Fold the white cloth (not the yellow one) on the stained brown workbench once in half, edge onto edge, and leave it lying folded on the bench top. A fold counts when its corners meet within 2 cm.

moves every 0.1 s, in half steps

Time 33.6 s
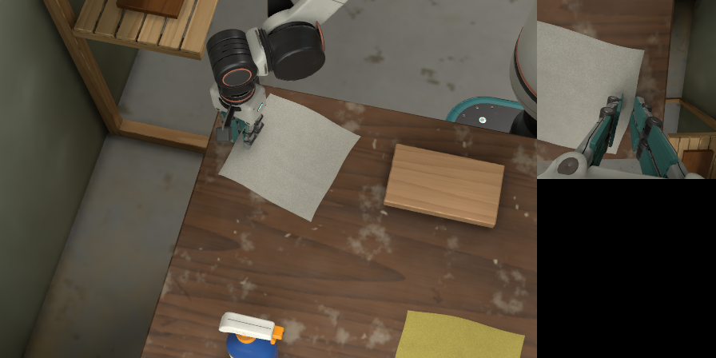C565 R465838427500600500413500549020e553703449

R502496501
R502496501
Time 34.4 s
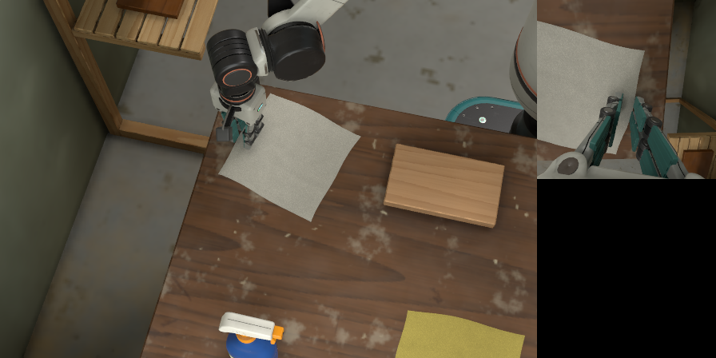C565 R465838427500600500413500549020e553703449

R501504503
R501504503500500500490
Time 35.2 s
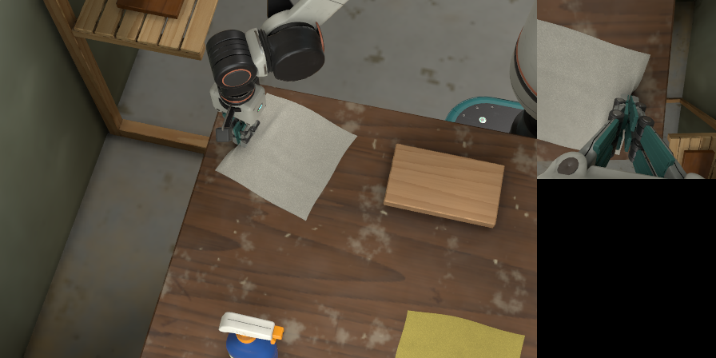C565 R465838427501600500413500549002e553704449

hold
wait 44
R507486498507500516500
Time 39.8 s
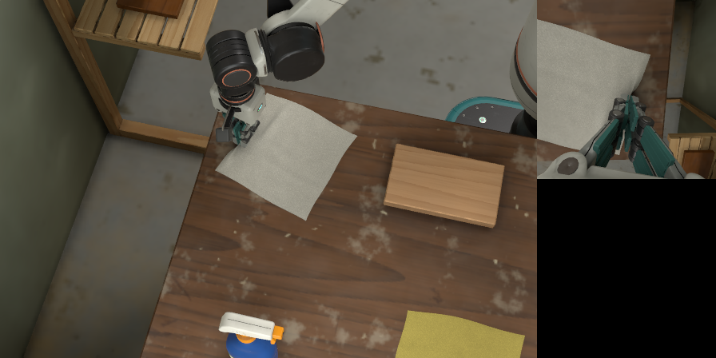C565 R465838427499600501413499549002e553704449

R515472495514500529500
R523466492517500533500
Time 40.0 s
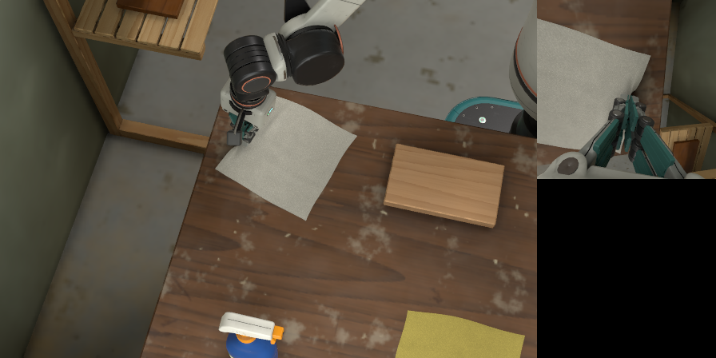C565 R467835426487599507414485549002e557699447

R523470490517500533500
R527478487517500533500
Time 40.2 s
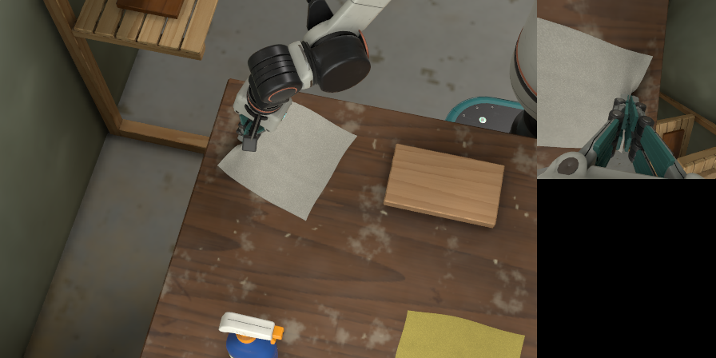C565 R470832424475596514417472547002e561694444

R532484484518500531500
R537490482520500531500
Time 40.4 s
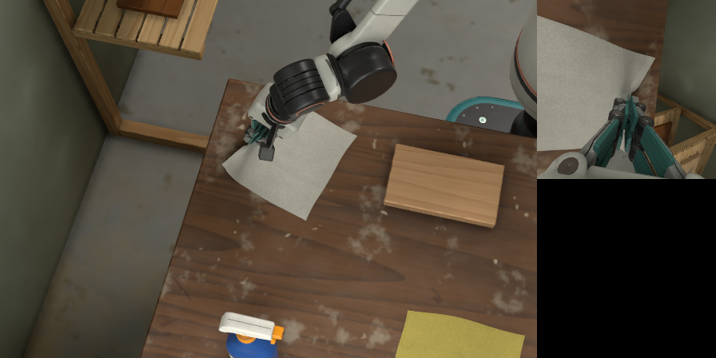C565 R473831422464591521421459545002e565692441

R540494479518500531500
R543496478512500524500
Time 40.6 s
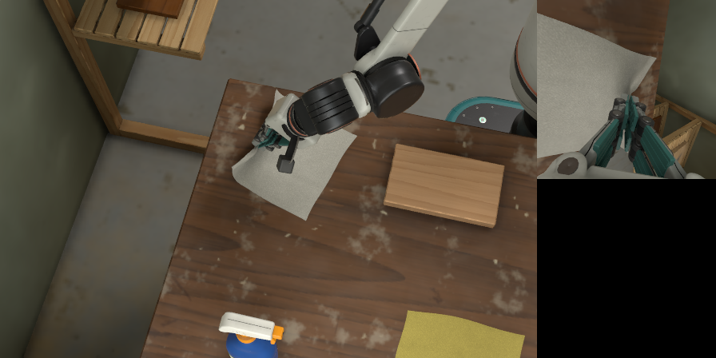C565 R476831420456586525425449542002e567691436

R545498477507500516500
R548498476503502508500
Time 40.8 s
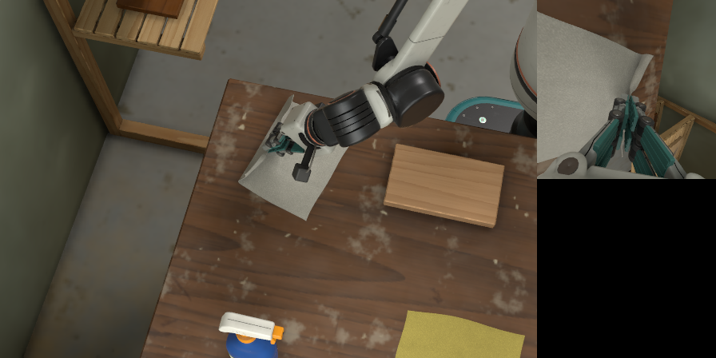C565 R482831417450582528429443541002e569691432

R551498475
R551500473
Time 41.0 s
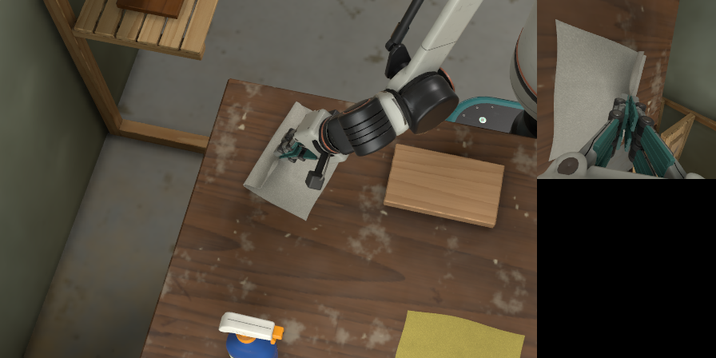C565 R488831414450582528429442541002e571690430

R551502473
R551502473
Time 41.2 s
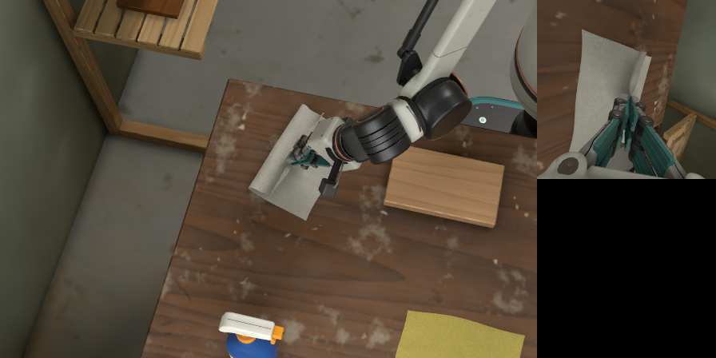C565 R493832411450582529429442541002e573690427

R552502475
R551504475
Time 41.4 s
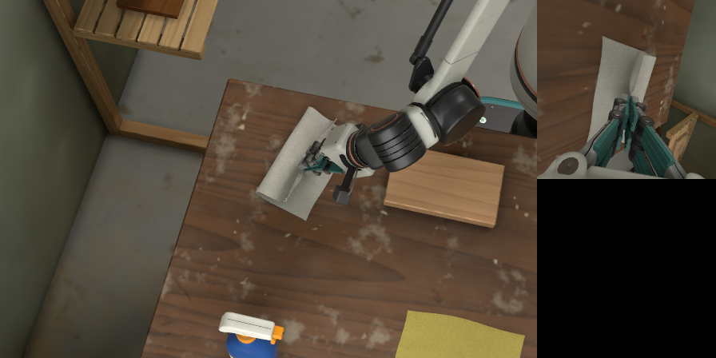C565 R499832408450582528429442541002e575690425

R549506474
R538504480
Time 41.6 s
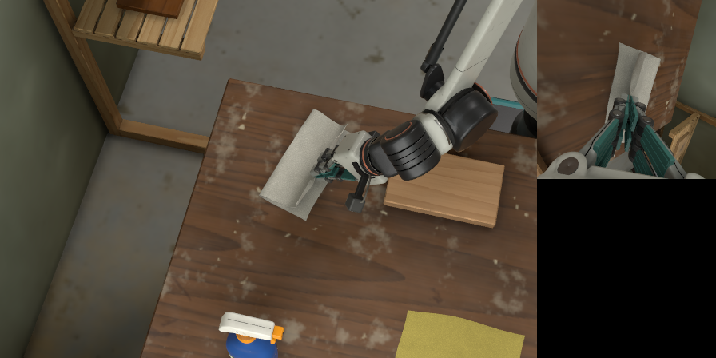C565 R503833405450582528429442541002e577690422

R523502490
R511500498
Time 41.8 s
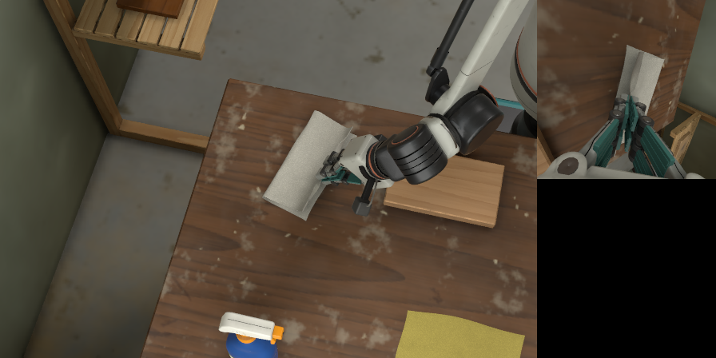C565 R505834404450582529429442541002e578690421

R504498500
hold
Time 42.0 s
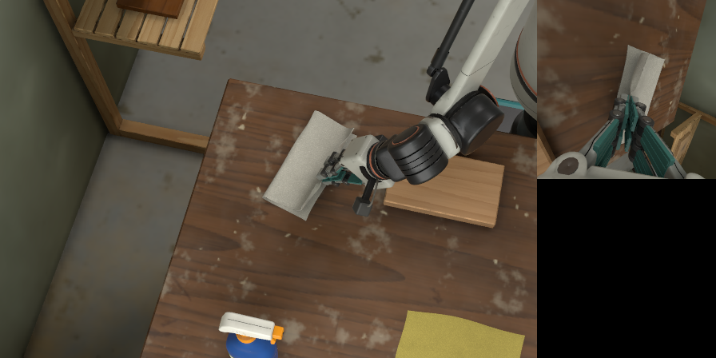C565 R506834404450582528429443541002e578690420

hold
hold
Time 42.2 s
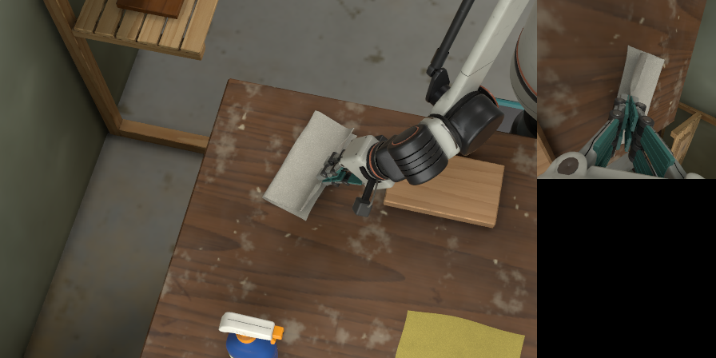C565 R506834403450582528429443541002e578690420

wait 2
R501496503500500500512
hold
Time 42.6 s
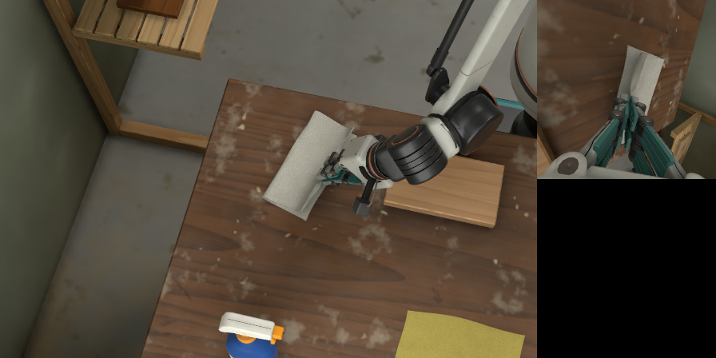C565 R505834404450582529429443541002e578690420

R504498501
hold
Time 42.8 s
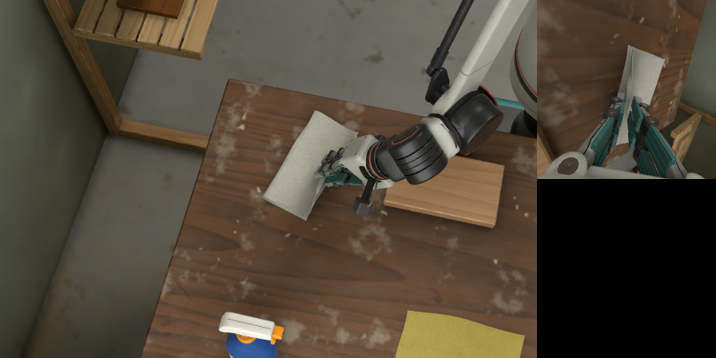C565 R506834404450582529429443541015e578690420

hold
hold
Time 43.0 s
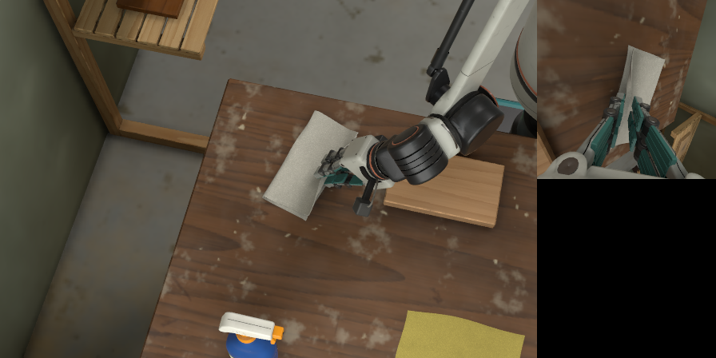C565 R506834404450582529429443541015e578690420

R504494500
R513492494
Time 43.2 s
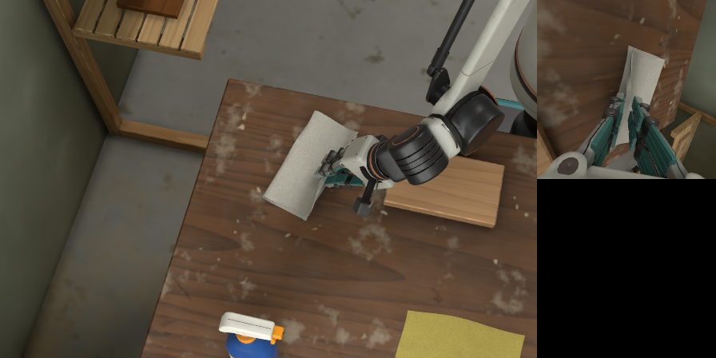C565 R506834403450582529429443541014e579690420

R523486490
R532474484
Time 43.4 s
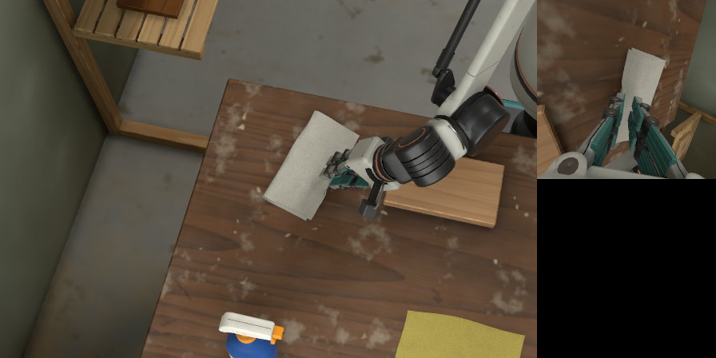C565 R509832402450582529429443541014e580689420

R534458483496500494521
R531438486490500481500
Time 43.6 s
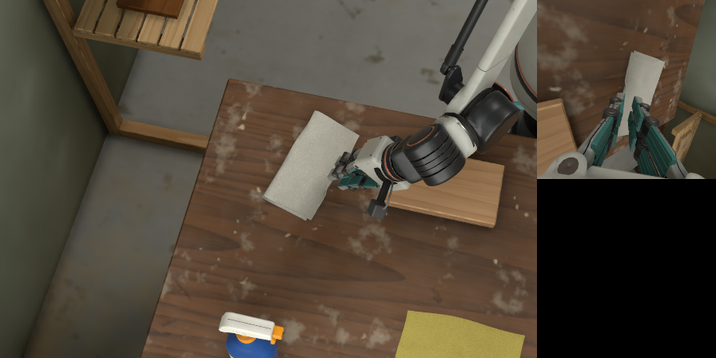C565 R513827399454584527427446542015e584685421

R523426492483500472540
R514422497482500469540
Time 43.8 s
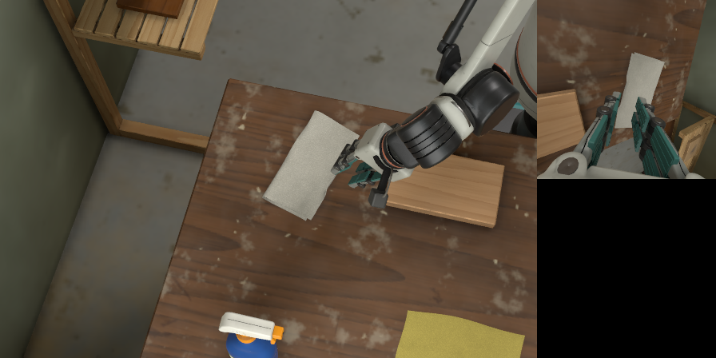C565 R515819398464591521421458545039e589677428

R507428498483500472540
R503442499485500477540
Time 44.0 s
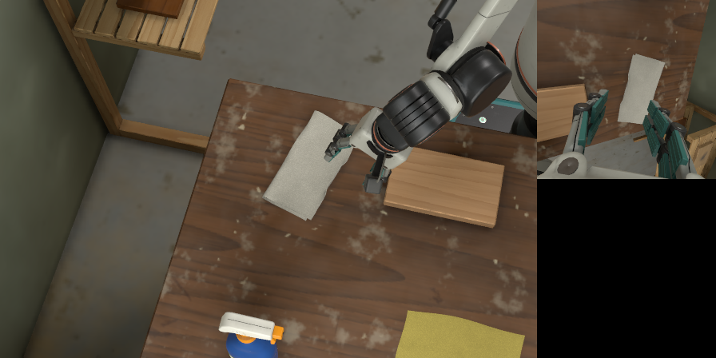C565 R515811398473595516418469548071e593671435

R502462501491500486540
R502482501496500494540
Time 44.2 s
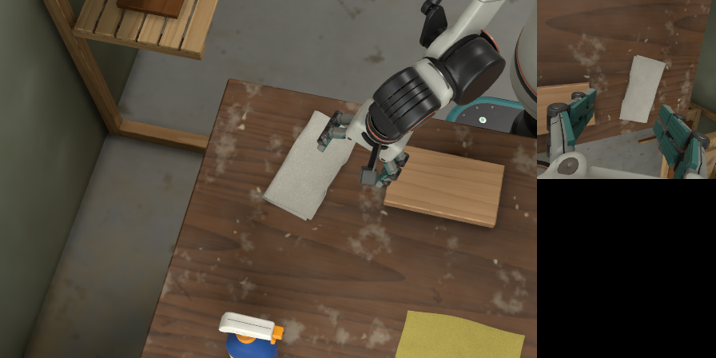C565 R515808398478597513416474548112e594669438

R502494501498500499520
hold
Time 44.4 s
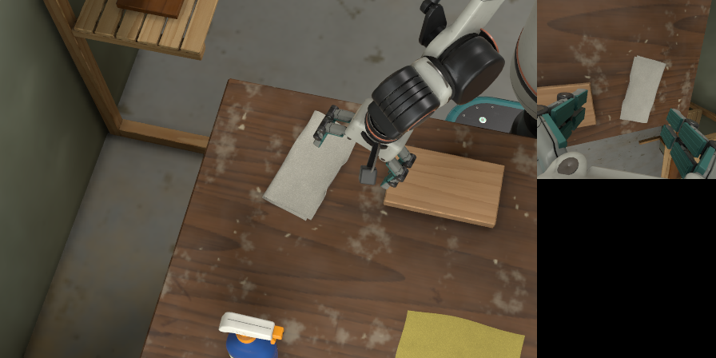C565 R515808398478597513416474549120e595669438

hold
hold
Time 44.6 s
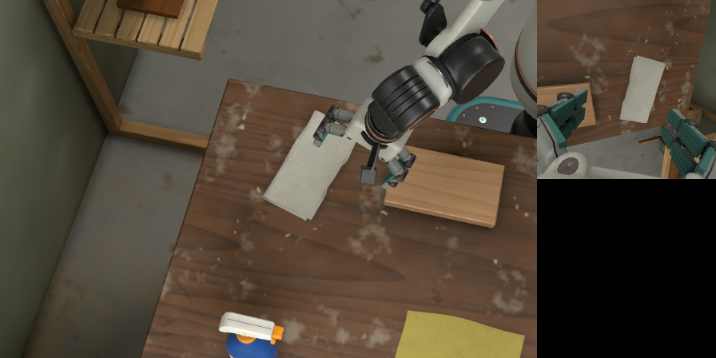C565 R515808398478597513416474549120e595669438

hold
hold
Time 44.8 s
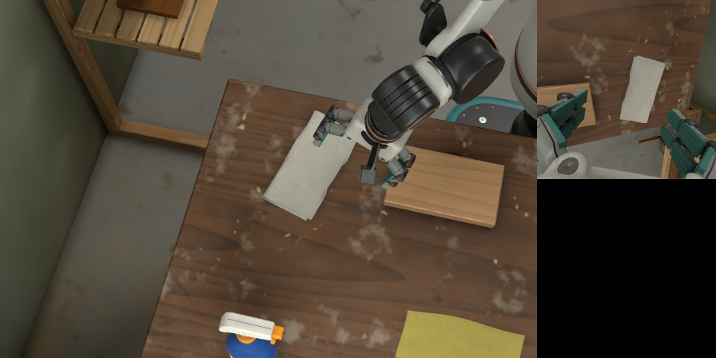C565 R515808398478597513416474549120e595668438

hold
hold
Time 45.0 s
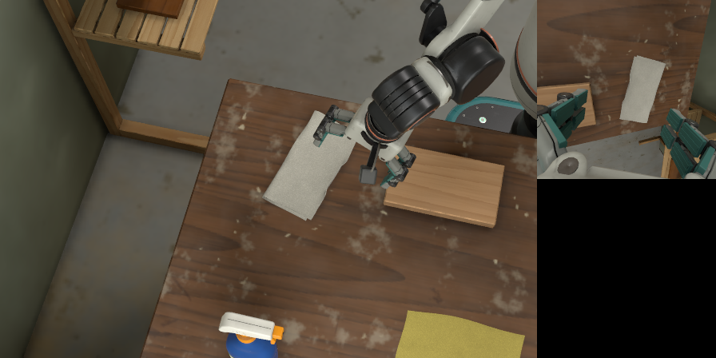C565 R515808398478597513416474549120e595668438

hold
hold
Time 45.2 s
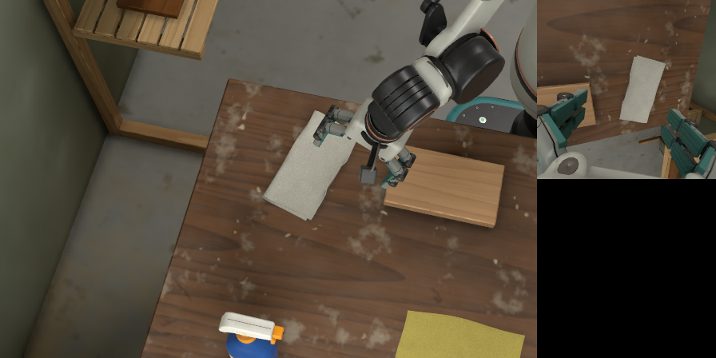C565 R515808398478597513416474549120e595668438

done
